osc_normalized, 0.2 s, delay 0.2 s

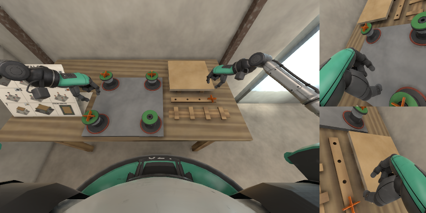R 526 -303 127, 0 0 -100, 71 71 0, 20, tips 15 22 125, 15 72 125, 6 43 74, -10 40 66, -21 39 59. L 388 304 195, 0 0 -100, -71 70 0, 21, tips 15 -22 124, 15 -72 125, 6 -43 74, -10 -40 66, -21 -39 60. Base. Head 0 55. Camera 96 0 577, 53 0 -85, 0 -100 0

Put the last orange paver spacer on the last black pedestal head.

[-0.022, -0.059, -0.173, 0.000, 0.000, 0.000, 0.57, 0.000, 0.000, 0.000, 0.000, 0.000, 0.000, 0.000, 0.000, 0.000, 0.000, 0.000, 0.000, 0.000, 0.000, 0.000, 0.000, 0.000, 0.000, 0.000, 0.000, 0.000, 0.57, 0.000, 0.000, 0.000, 0.000, 0.000, 0.000, 0.000, 0.000, 0.000, 0.000, 0.000, 0.000, 0.000, 0.000, 0.000, 0.000, 0.000, 0.000, 0.000, 0.000]
